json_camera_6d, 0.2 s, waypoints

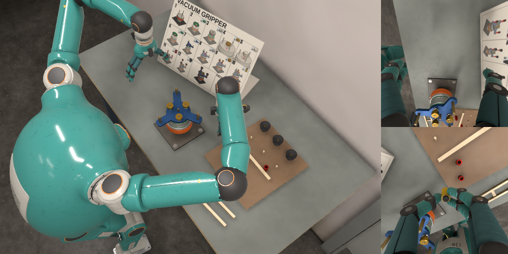R 111 3 1319, 0 51 86, 11 85 -51, 8, tips 0 -13 145, 12 13 146, -12 11 146. L -163 -230 1439, 0 51 86, 82 -49 30, 126, tips 0 84 140, 12 -83 141, -12 -83 141. Base. Camera 1284, 0 -51 -86
{"right": {"position": [0.111, 0.003, 1.319], "rotation": [0.994, -0.092, 0.056, 0.108, 0.854, -0.509], "gripper": 0.008, "thumb": [0.000, -0.013, 0.145], "index": [0.012, 0.013, 0.146], "middle": [-0.012, 0.011, 0.146]}, "left": {"position": [-0.163, -0.230, 1.439], "rotation": [-0.574, -0.704, 0.418, 0.819, -0.491, 0.297], "gripper": 0.126, "thumb": [0.000, 0.084, 0.140], "index": [0.012, -0.083, 0.141], "middle": [-0.012, -0.083, 0.141]}, "base": [0.000, 0.000, 0.000]}

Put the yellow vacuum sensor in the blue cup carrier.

{"right": {"position": [0.104, 0.001, 1.316], "rotation": [0.994, -0.095, 0.053, 0.108, 0.854, -0.509], "gripper": 0.000, "thumb": [0.000, -0.007, 0.143], "index": [0.012, 0.008, 0.145], "middle": [-0.012, 0.006, 0.144]}, "left": {"position": [-0.163, -0.230, 1.439], "rotation": [-0.574, -0.704, 0.418, 0.819, -0.491, 0.297], "gripper": 0.126, "thumb": [0.000, 0.084, 0.141], "index": [0.012, -0.082, 0.142], "middle": [-0.012, -0.083, 0.142]}, "base": [0.000, 0.000, 0.000]}
